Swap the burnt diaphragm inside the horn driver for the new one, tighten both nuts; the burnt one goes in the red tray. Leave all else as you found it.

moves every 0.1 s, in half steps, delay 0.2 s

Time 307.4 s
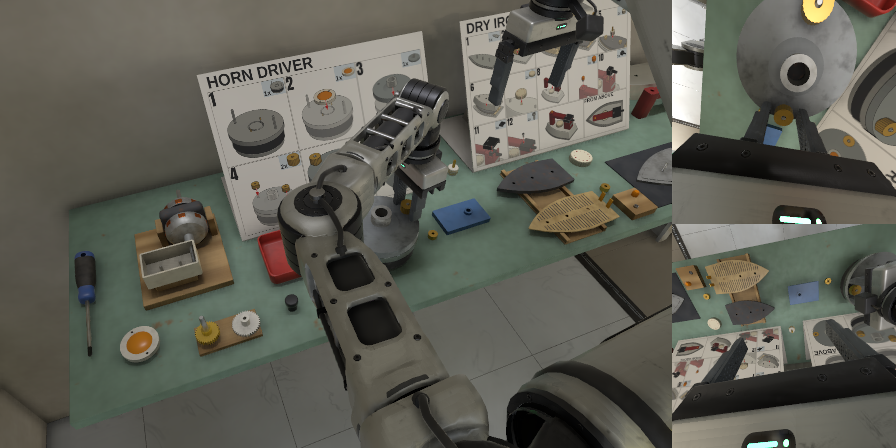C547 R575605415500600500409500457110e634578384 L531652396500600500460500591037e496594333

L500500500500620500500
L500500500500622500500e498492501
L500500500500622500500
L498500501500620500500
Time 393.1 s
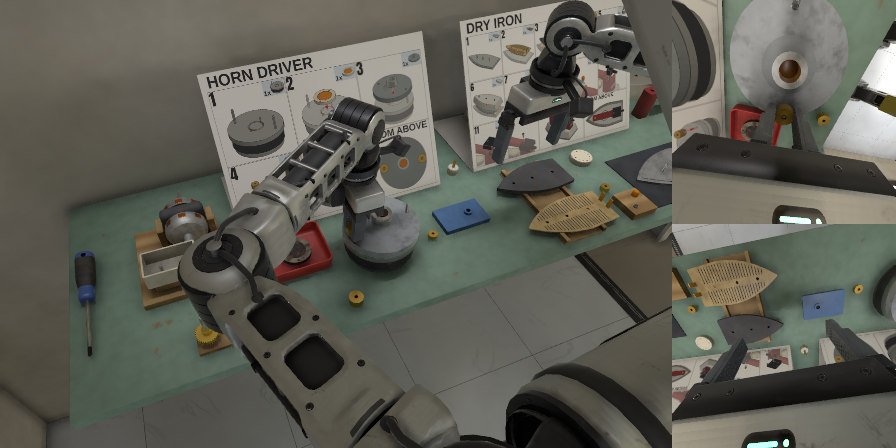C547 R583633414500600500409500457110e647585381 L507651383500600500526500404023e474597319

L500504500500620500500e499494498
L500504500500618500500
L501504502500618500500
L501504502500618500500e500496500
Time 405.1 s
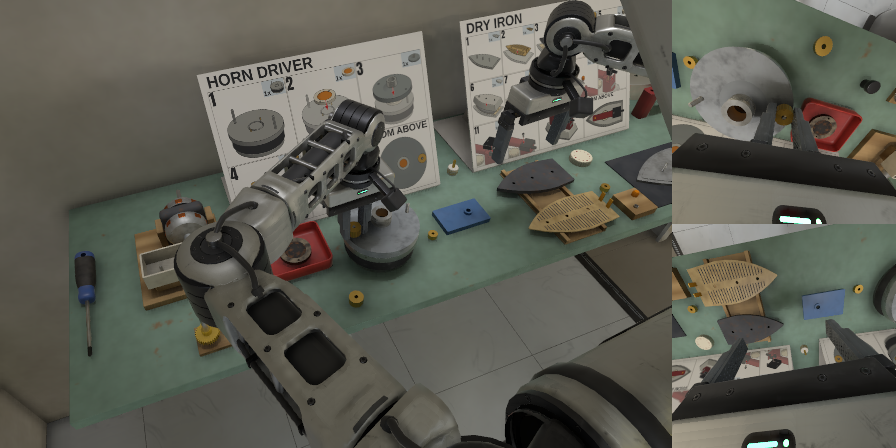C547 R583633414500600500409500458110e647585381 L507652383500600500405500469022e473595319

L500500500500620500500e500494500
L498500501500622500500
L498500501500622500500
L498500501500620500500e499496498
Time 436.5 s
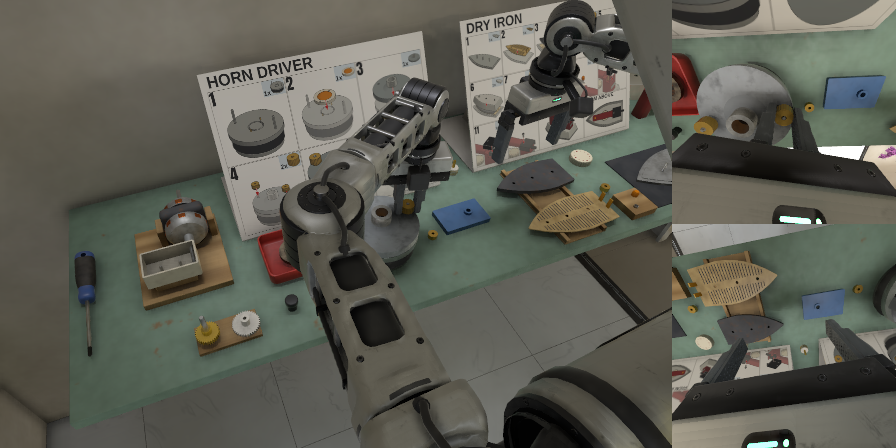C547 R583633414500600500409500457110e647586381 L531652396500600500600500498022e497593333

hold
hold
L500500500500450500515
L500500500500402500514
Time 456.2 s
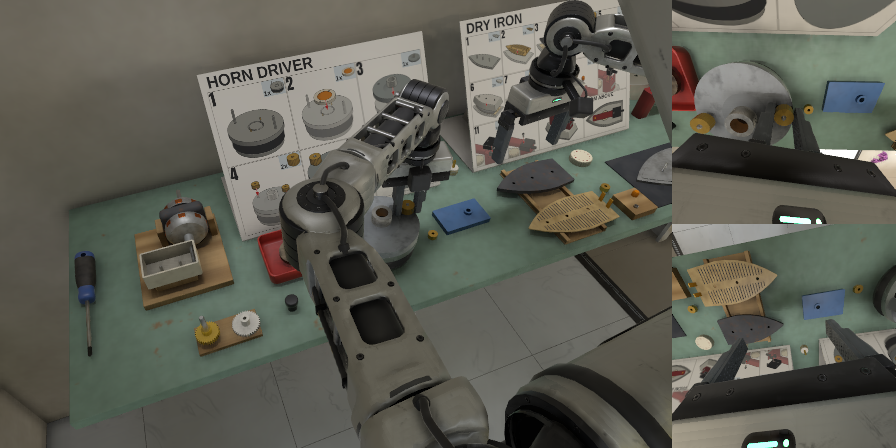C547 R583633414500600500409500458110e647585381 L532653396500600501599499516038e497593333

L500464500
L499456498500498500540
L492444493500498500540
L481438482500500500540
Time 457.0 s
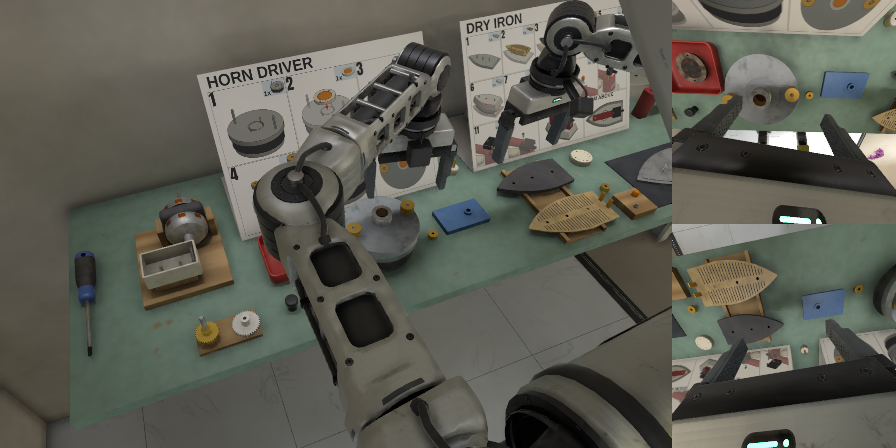C547 R583633414500600500409500458110e647585381 L527636392500600501599500517110e489585330

L433494421
Re502500499 L431494419e426496428
L434496422
L439496429
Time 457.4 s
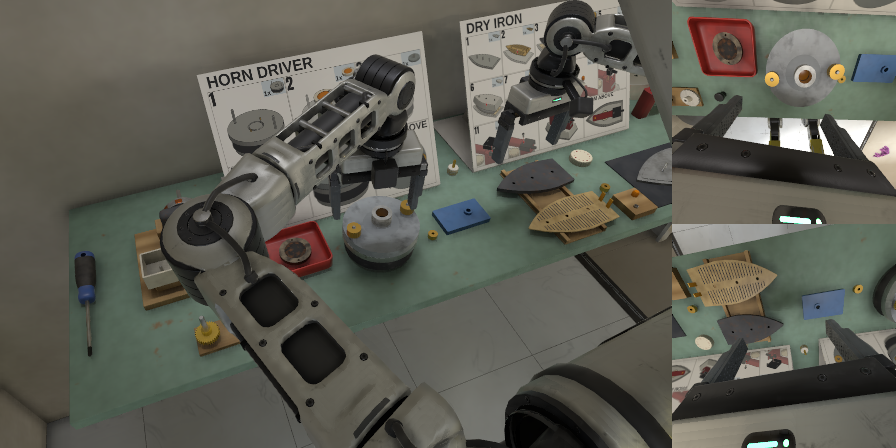C547 R583633414500600500409500457110e647585381 L513633376500600501599500517110e470586318

L448496441
L462496456
L479498476
hold
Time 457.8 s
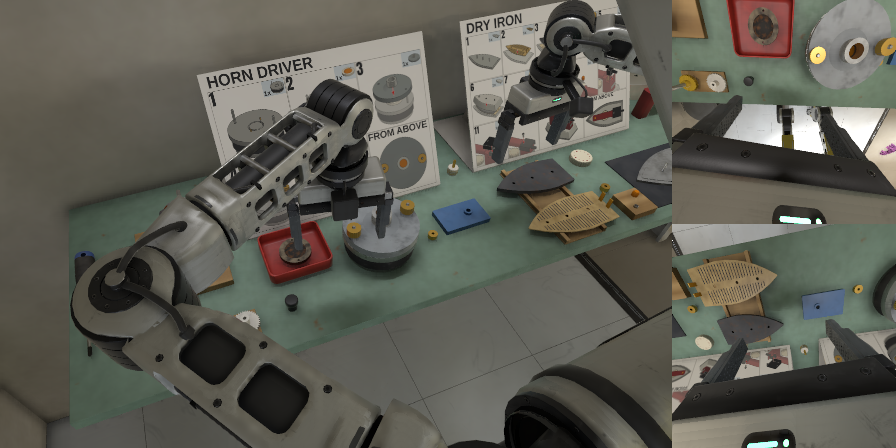C547 R583633414500600500409500457110e647585381 L500632361500600501599500517110e458585302

hold
hold
hold
hold
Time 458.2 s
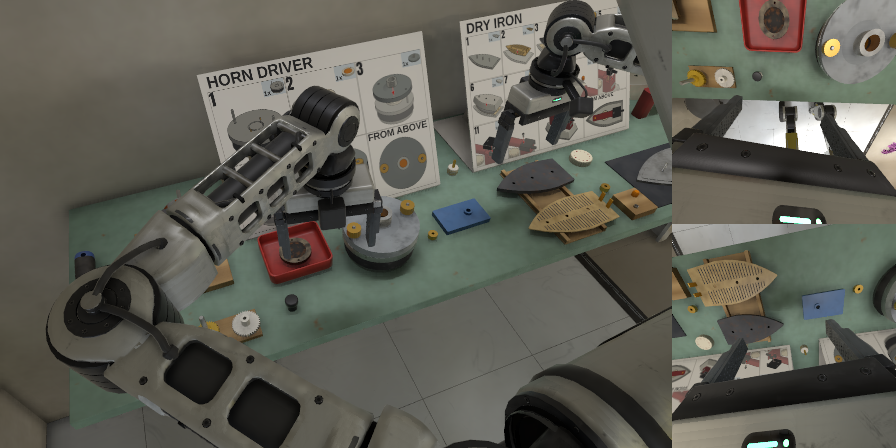C547 R583633414500600500409500458110e647585381 L497632358500600501599500517110e456585299

hold
hold
hold
hold
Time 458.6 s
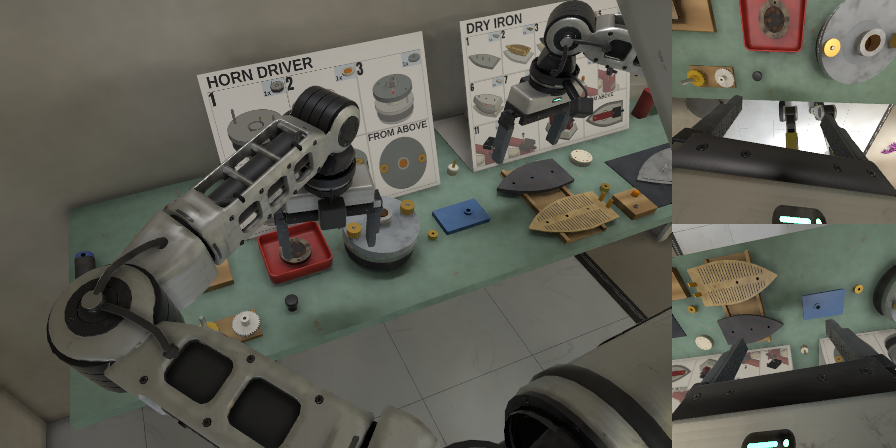C547 R583633414500600500409500458110e647585381 L497632358500600501599500517110e456585299

hold
hold
hold
hold
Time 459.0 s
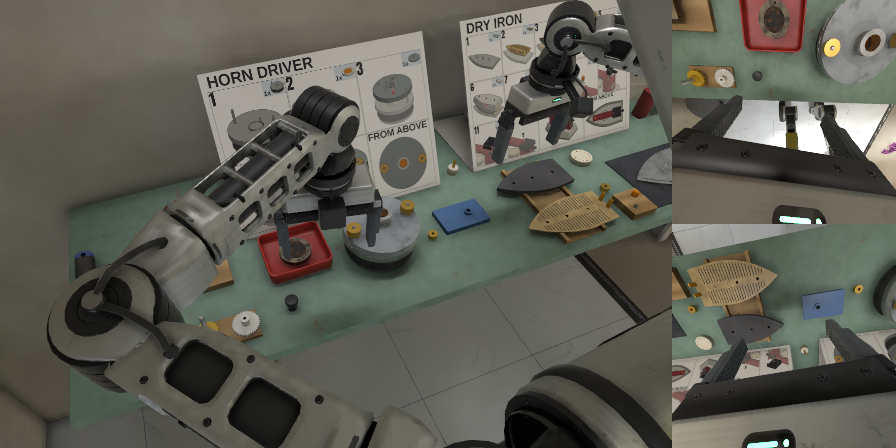C547 R583633414500600500409500458110e647585381 L497632358500600501599500517110e456585299

done
